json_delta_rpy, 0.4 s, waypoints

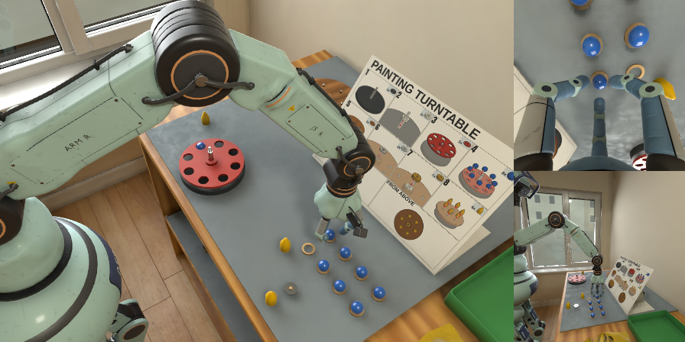R 552 -166 48, 0 0 -100, -76 65 0, 34, tips 0 -25 147, 22 12 146, -22 13 146. Base. Camera 152 -520 844, 33 56 -76, 86 -52 -1

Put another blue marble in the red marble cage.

{"arm": {"position": {"x": -0.5, "y": 1.0, "z": -16.0}, "rotation": {"roll": 0.0, "pitch": -0.1, "yaw": 0.0}, "thumb": {"thumb_x": 0.0, "thumb_y": 0.4, "thumb_z": 0.0}, "index": {"index_x": 0.1, "index_y": 0.1, "index_z": 0.0}, "middle": {"middle_x": 0.3, "middle_y": -0.6, "middle_z": 0.0}}, "base": {"forward": -0.1, "left": 0.1, "turn_left": 0.0}}
